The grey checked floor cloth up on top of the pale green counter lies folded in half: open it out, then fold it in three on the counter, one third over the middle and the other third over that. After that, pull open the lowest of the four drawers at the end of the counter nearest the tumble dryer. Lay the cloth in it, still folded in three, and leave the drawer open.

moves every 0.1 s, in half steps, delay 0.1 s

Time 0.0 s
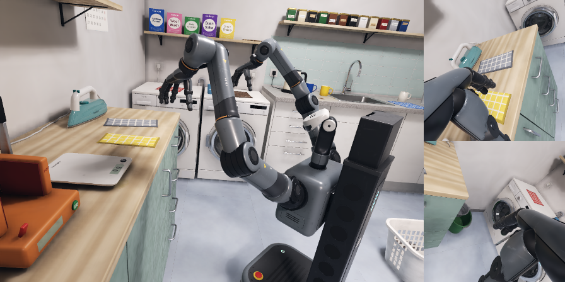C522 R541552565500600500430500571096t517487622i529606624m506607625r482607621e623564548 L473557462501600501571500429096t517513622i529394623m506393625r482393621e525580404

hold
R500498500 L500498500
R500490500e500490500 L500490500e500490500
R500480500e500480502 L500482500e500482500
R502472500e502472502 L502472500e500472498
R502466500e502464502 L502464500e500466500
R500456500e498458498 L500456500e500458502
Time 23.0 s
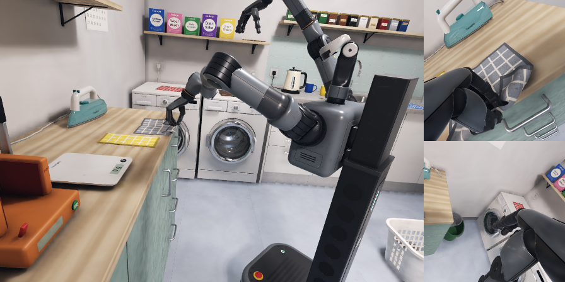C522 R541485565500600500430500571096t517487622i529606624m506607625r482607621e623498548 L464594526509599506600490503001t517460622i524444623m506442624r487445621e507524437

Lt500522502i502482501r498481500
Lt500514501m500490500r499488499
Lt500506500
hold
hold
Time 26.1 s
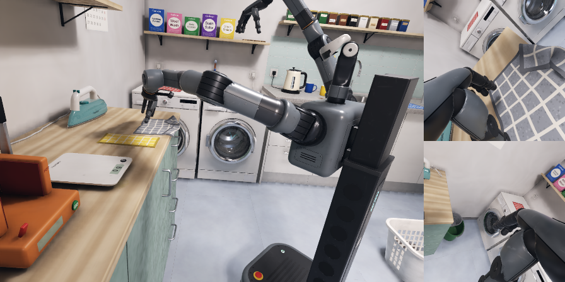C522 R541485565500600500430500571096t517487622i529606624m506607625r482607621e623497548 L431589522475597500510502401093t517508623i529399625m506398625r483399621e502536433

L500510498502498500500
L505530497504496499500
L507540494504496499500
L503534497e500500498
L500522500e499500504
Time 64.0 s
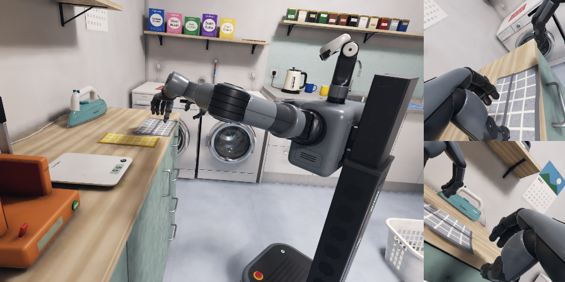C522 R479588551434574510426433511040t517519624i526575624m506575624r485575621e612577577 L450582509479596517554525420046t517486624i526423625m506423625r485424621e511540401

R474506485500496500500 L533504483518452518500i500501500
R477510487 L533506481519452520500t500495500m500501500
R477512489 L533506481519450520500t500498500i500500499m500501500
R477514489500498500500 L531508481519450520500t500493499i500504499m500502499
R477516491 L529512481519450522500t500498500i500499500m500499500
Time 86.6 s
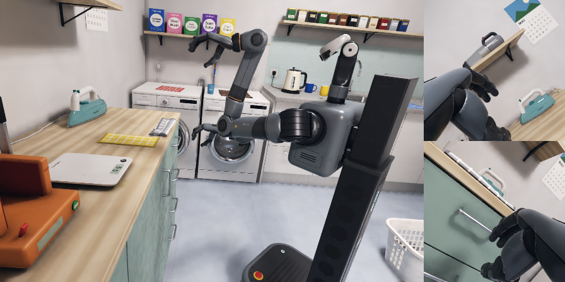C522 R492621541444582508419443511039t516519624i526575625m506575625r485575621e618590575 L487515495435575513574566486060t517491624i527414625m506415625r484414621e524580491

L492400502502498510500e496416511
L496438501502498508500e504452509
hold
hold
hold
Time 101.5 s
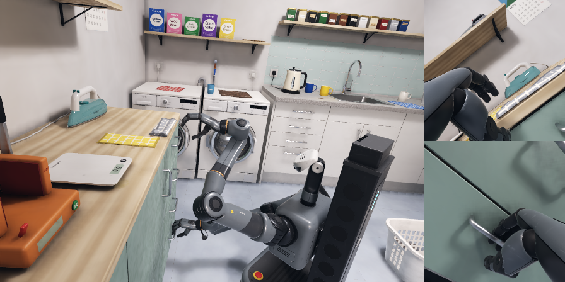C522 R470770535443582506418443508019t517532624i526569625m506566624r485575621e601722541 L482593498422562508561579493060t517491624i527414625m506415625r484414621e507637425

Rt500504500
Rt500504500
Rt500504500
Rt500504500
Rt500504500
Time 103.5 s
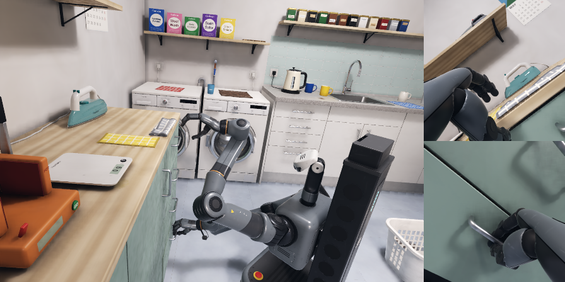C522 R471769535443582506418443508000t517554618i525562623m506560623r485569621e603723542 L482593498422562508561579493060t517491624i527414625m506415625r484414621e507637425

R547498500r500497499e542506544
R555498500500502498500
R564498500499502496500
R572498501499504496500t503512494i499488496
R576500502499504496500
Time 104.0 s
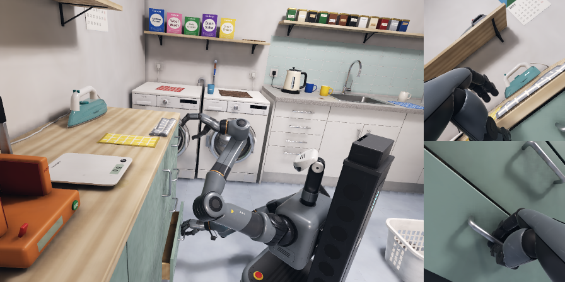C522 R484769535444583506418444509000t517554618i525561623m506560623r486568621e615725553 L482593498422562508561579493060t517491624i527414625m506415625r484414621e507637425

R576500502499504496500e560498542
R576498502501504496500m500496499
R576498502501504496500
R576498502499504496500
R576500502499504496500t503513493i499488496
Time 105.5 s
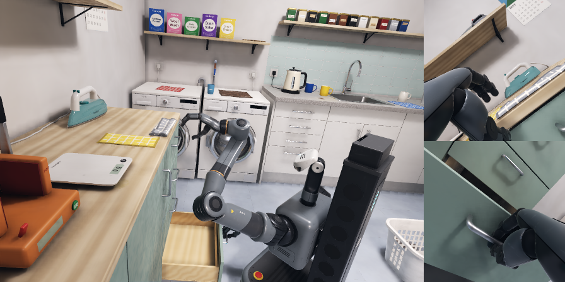C522 R546769535455589508413454517000t517554618i525561624m506559623r485569621e665718571 L482593498422562508561579493060t517491624i527414625m506415625r484414621e507637425

R544498503500502498500
R525498503
hold
hold
hold
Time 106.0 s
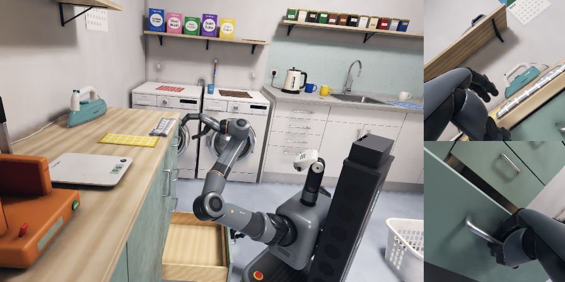C522 R556769535457590509412456518000t517554618i525560624m506559623r485569621e673715571 L482593498422562508561579493060t517491624i527414625m506415625r484414621e507637425

Rt503510495i499490497m500498499
Rt501494501i500498499m500503500r500498500
Rt500477505i501506501m500509502r500500501
Ri501509501m500509502r500501500
Rt500476504m500508501
Rm500504500
Rt500492500
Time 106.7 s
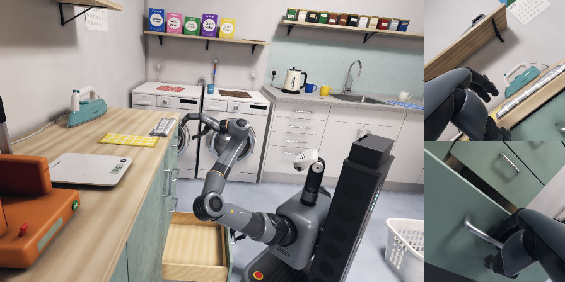C522 R556769535457590509412456518023t517529624i526569625m506568624r485571621e673715571 L482593498422562508561579493060t517491624i527414625m506415625r484414621e507637425

Rr500499500
hold
Rm500502501
hold
Rm500503501r500499500
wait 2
R500474500m500503500r500499499
R500450500
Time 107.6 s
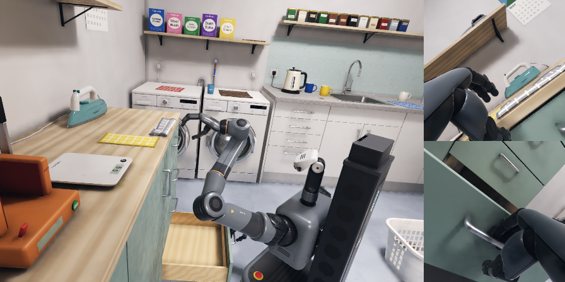C522 R556769535457590509412456519029t517524623i526569625m506569625r485570621e673715571 L482593498422562508561579493060t517491624i527414625m506415625r484414621e507637425

R500440500r500497499
R500442500m500503500r500499500e494472520
R498440502
R497436503r500501500
R492432508502500502500m500499500
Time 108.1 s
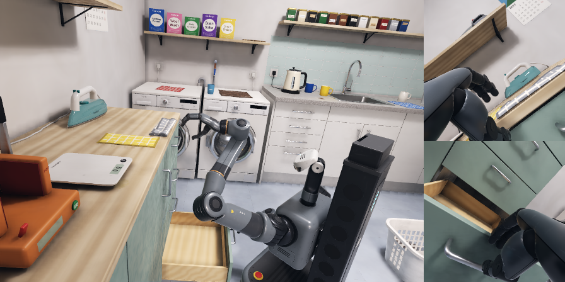C522 R556752535457590509412456519030t517524623i526570625m506572625r485569621e673708575 L482593498422562508561579493060t517491624i527414625m506415625r484414621e507637425

R488432513503502505500m500498500e494470518
R492456510501502506500
R497484503
hold
hold
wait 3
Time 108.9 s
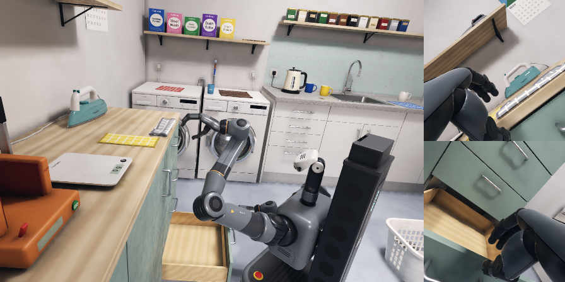C522 R554741537454588510414453519029t517524623i526570625m506570625r485570620e672703578 L482593498422562508561579493060t517491624i527414625m506415625r484414621e507637425

R500502500
hold
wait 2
R459466511501498504500t500494500i501506500m500506500r499506500
R419434522501498506500t500488500i501511500m500511500r499511500
R403422523502498508500t500483500i502516500m500515500r499513501e416482527
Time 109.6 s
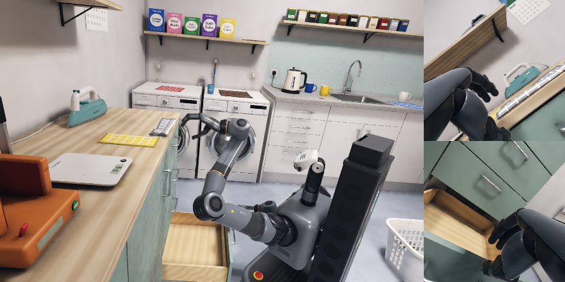C522 R550739538453587510414452518031t517523623i526570625m506571625r485571621e669703579 L482593498422561508561579493060t517491624i527414625m506415625r484414621e507637425

R405422523502496508500t500485500i501514500m500514500r499514500e417476522
R405420523502496508500e420472518
R407420523502498510500e423470513
R413414521502498510500r500502500
R422406517502498510500
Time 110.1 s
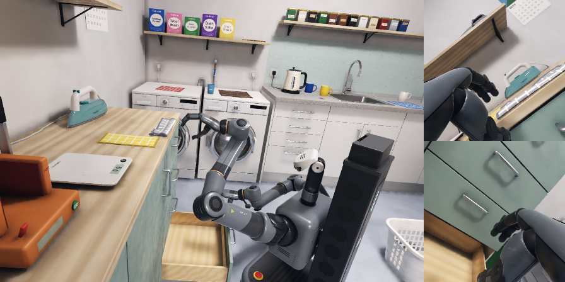C522 R524717544446584510418445515066t517505623i527588625m506588625r484588621e647696584 L482593498422562508561579493060t517491624i527414625m506415625r484414621e507637425

R433390513502498510500e442450507
R444380508502498510500e450438507
R452374504502498510500e453436502
R454372504502498510500e456440497
R454374504502498510500e456438493
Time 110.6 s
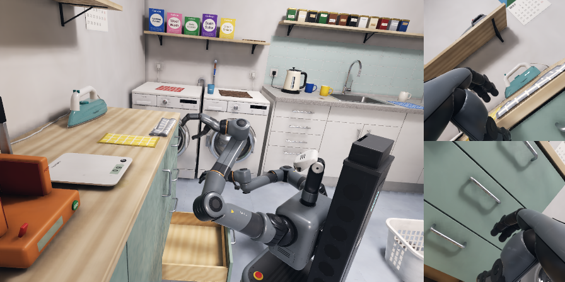C522 R506687548439579510422439512067t517505623i527588625m506589625r484589621e631682586 L482593498422562508561579493060t517491624i527414625m506415625r484414621e507637425

R454376504500498510500e459436491
R454374504500498510500e458436485
R454374504502498510500e459434480
R455376502502498510500
R460378503502498508500
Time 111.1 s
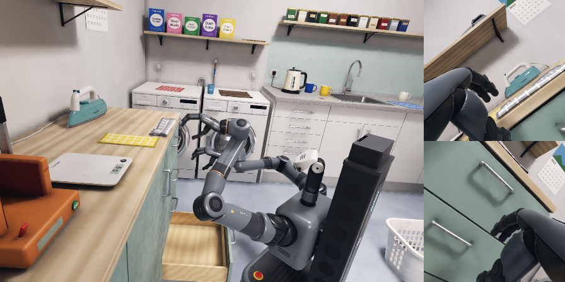C522 R493653548433573510427432510067t517505623i527588625m506589625r484589621e619664582 L482593498422562508561579493060t517491624i527414625m506415625r484414621e507637425

R467382499501498506500
R474386495501498506500
R480390494e474438465
R482390494501498504500e477436460
R482388494501498504500e476440454
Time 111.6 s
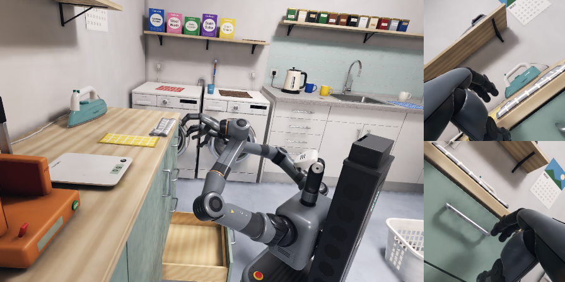C522 R485621548429570509430429508067t517505623i527588625m506589625r484589621e610647573 L482593498422562508561579493060t517491624i527414625m506415625r484414621e507637425

R482398494501498504500e473446451
R491438496
R498480500500500502500
R499500504 L500500502
hold
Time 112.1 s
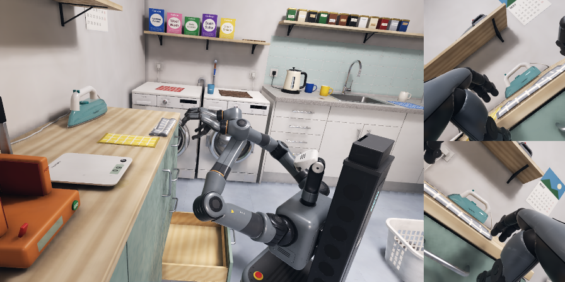C522 R481600546428569507432427507067t517505623i527588625m506589625r484589621e605636564 L482593498422562508561579493060t517491624i527414625m506415625r484414621e507637425

R496498499 L496500499t500504500i500497500m500496500r500497500
R478488495 L471500500501498496500
R460476486 L447502499500498490500
R451474482 L436504498499498488500
R454478486 L438502497500498490500
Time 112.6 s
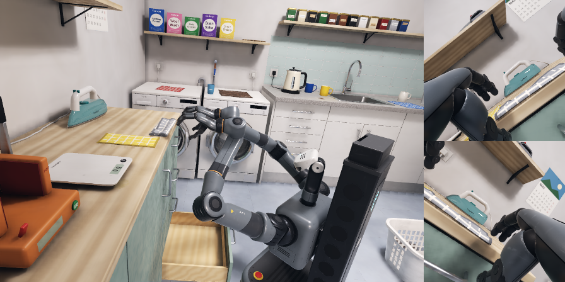C522 R477597545428569507432427507067t517505623i527588625m506589625r484589621e601634558 L476593498424565507564576494066t517494624i527412625m506411625r484412621e507638425

R459488491 L447504499
R464498496 L457508501
R467506499 L463508500500500500500
R469506501 L467506501
R482504500 L482504500
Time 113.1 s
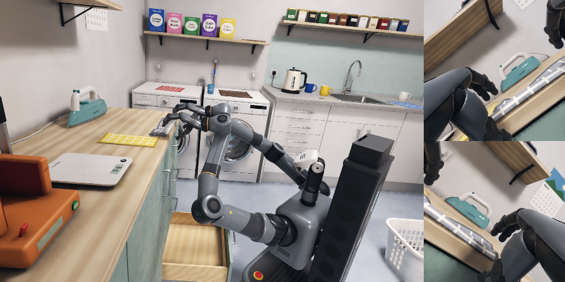C522 R466595543428569507432427507067t517505623i527588625m506589625r484589621e591631543 L462595497427568506568573494067t517495624i527412625m506411625r484411621e506640425

R494500499 L494502499
hold
hold
hold
hold
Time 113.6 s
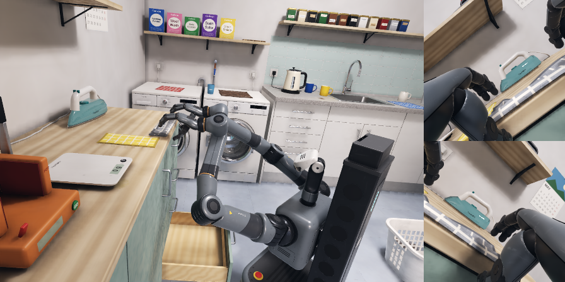C522 R463595543427568508432427507067t517505623i527588625m506589625r484589621e589631539 L460596497427568506568573494067t517495624i527412625m506411625r484411621e506640424

R500512500 L502512500
R502526500 L502524500
R500530502 L500530500e502506481
R500526500 L500526500e502504483
R502522498 L502522500e501506487
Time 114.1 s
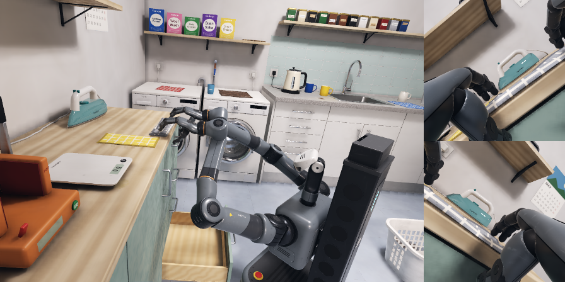C522 R463601543427568508432427507067t517505623i527588625m506589625r484589621e590634545 L460601497427568506568573494067t517495624i527412625m506411625r484411621e506642422

R502520500 L500520500
R500512502498500500500 L500512500
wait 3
Lm500501500
Rm500498500
Ri500498500 L498500500
hold
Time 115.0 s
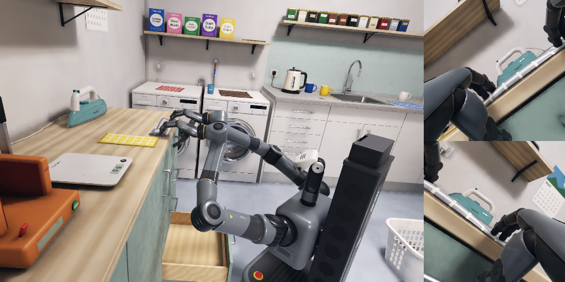C522 R464603542427568507433426507069t517505623i527589625m506590625r484589621e591636549 L460604497427568506568573494067t517495624i527412625m506411625r484411621e506643419

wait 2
R498506500i500498500m500497500 L500504500
L500506500
hold
L498504500
hold
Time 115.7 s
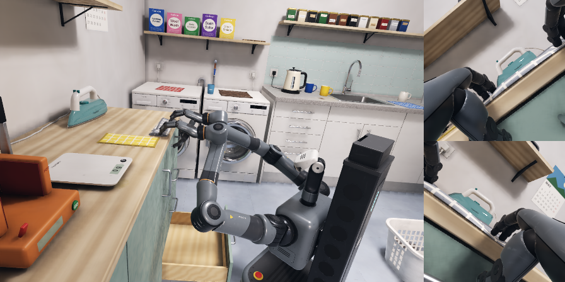C522 R464603542427568507433426507068t517505623i527589625m506590625r484589621e591637549 L460604497427568506568573494068t517495624i527411625m506410625r484411621e506643419

Ri500497500 Lm500502499
Li500501499
Rm500496500 L498506500
L498508500
hold
Lm500504501
Li500503501
Ri500498501
Rt500504500i500495500m500495500r500497500 Lt500499500i499506501m500502501r500502500
R498504500t500510500i499490500m500491500r501491500 L500504500t500493500i499511500m500501500r501508500
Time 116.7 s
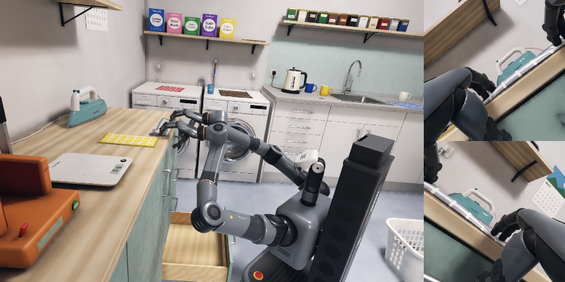C522 R464603542427568507433426507068t517505623i527589625m506589625r484589621e591637549 L460605497427568506567574494069t517495624i527410625m506410624r484411621e506643419

R500502502t500513500i499489500m500488500r501488500 L502502502t500490500i499512500m500501500r501511500
Rt500512500i499488500m500492500r501488500 L502502502t500490500i500499500m500501500r501511500
R500504502t500510500i500501500m500502500r501488500 L503502503t500490500i500498500r501512500
R498504502t500509500r501489500 L503502503t500491500m500499500r501509500
R498504502t500508500r500495500 L504500501t500491500i500499500r500500499
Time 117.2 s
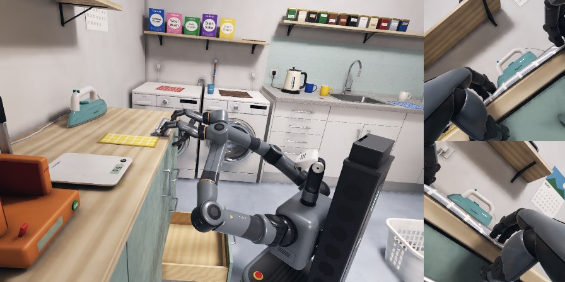C522 R464602542426567507433426507048t517519623i527583625m506584625r485576621e592636549 L461604497427568506567574494057t517484624i527412625m506410625r484419622e506643419

R500502500t500499500i500496500m500496500r500503500 L504500501t500495500i500501500m500501500r500497499
R500500500t500500499i499492500m500493500r500503499 L504498501t500499499i500504500m500504500r500498499
R500498500m500493499r500501499 L506496501i500502500m500502500r500503500
R502496500t500503499i499493499m500495499r500499500 L506494501t500497500i499507500m500507500r501509500
R502498500t500504499i500494499m500496499r500499500 L507494503t500499500i499511500m500511500r501512500
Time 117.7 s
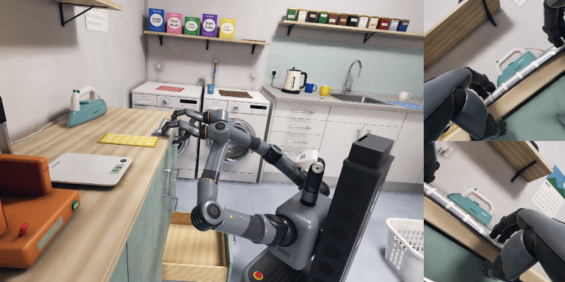C522 R464602543427568507433427507042t517523623i527581625m506583625r485576621e592636548 L462603497427568506568573494048t517477623i527414625m506412625r484418621e506643420

R502496502t500500501i500496500m500496500r500496500 L506494501i499512500m500512500r501512500
R502496502t500500501i499492500m500491500r500495500 L506496501t500498500i499512500m500512500r500506500
R502496500i499489500m500489500 L504498501i499511500m500512500r501506500
R502496502t500502500i499490500m500489500r500495500 L504498501i499506500m500505500
Rt500502500i500495500m500495500r500496500 L504500501t500498500i499507499m500506499
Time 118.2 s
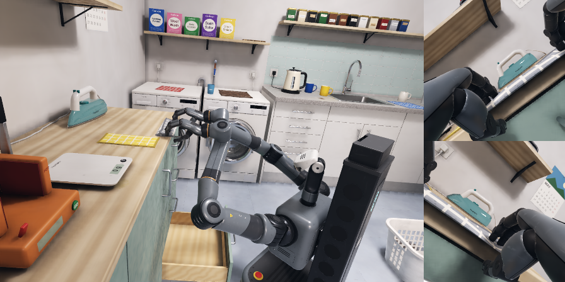C522 R465601543427568507432427507033t517525623i526573625m506574625r485571621e592635548 L464602498427568506568573494032t517475624i526427625m506426625r485430621e506642421

R500500502i500496500m500495500 L502502502t500497499i500505499m500503499r500504499
R500500502t500504499i500496499m500498499r500496500 Lt501491498i499508498m500504499
Rt500500501i500497500m500497500r500499500 Lt500499500i500504500m500505500r500500499
Rt500502499i500497499m500498499r500496500 Lt500498499i500504499m500502499r500502500
Rt501507499i500495499m500497499 Lt499504501i500500499m500502500r500499500
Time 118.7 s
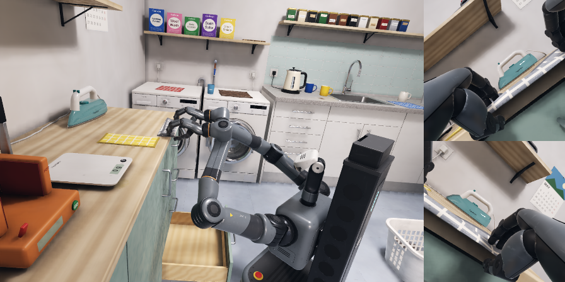C522 R466600543427568507433427507024t517528623i525568625m506569625r486566621e592635548 L465601498427568506568573495022t517469622i526431625m506430625r486434621e506642421

Rt500501500i500498500m500499500r500499500 Lt499500500i500503499m500502499r500503500
Rt500505499i500496499m500498499r500498500 Lt500495499i499506499m500504499
Rt499495501i500499500m500498500r500503500 L498504500t501488497i499510499m500506499
Rt499498501i500498500r500498500 Lt500502501i500500501m500501500r500501500
R498502500t500501501i500496500m500496500r500495500 L496504501t500501502i500499500m500505500r500505500
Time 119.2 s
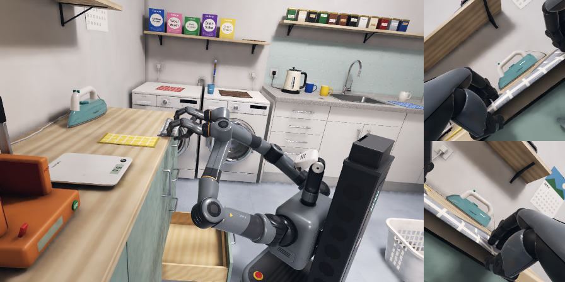C522 R466599543427568507433427507019t517532623i525566624m506568624r486563621e592635548 L465601498427568507568573494018t517466622i525432625m506431624r486436621e506642421

R496500501m500495500r500495500 L496502501m500505500
R496498501t500505500i499494500m500495500r500495500 L496498501t500498501r500505500
R496496501t500505500m500495500r500495500 L496498501t500495500m500506500r501506500
R496496501i499494500m500494500r500495500 L496498501t500495500m500506500r501506500
R496496501t500505500i499493500m500494500r501494500 L496496501t500495500m500506499r501506500
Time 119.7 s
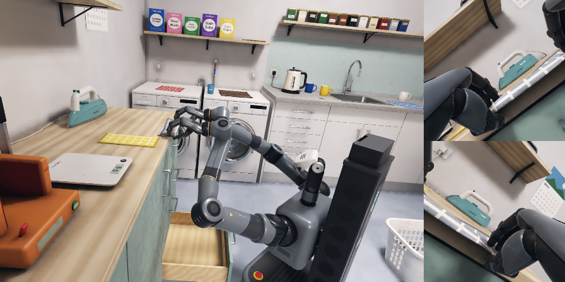C522 R465599543427568507432427507014t517533624i525563625m506564625r486558621e592634546 L464600498427568506568573494017t517466624i525431625m506434625r486440621e506641422

Rt500505500i499493499m500494499r501494500 Lt500495500m500507499r501507499
Rt500505500i499492499m500493499r501494500 Lt500495500m500507499r501507499
Rt500506500i499491499m500493499r500494499 Lt500494499m500506499r501507499
Rt500503499i500496499m500493499 Lt500493499m500502499r500502499
Rt501507498i499493498m500496498r500499499 Lt500493499
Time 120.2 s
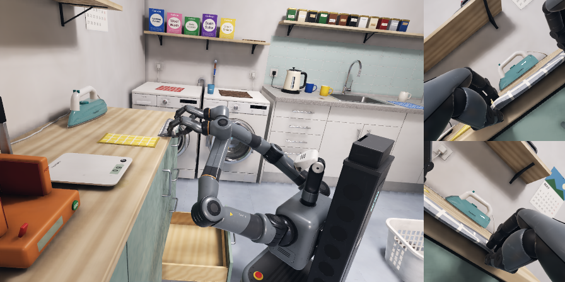C522 R465597543427568507433427507006t517536625i524558626m506559626r487550622e591633545 L464599498427568506568573494009t517461624i525431625m506439626r487445622e506641422

Rt501515495i499489496m500494497r500499500 Lt500494498i500502500m500505498r500497498
Rt502521493i499486495m500492496 Lt501488496i500506499m500508498r500498499
Rt502522493i499485495 Lt502483493i499510498m500510497
Lr500502499
Lm500510496
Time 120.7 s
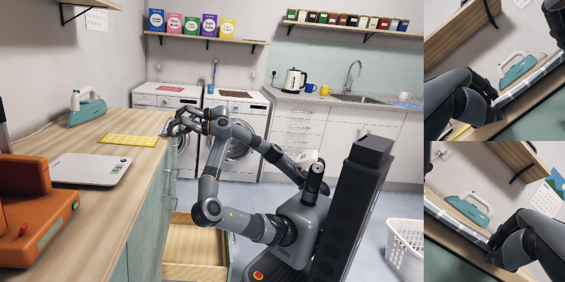C522 R465597543427568507433426507003t516538624i524558626m506558626r487549621e591633545 L464599498427568506568573494006t517458624i525433624m506438626r487443621e506641422

hold
Ri499484494
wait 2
R502498502 L500498502
R509488502 L506488501
R517482502e514484507 L516480500
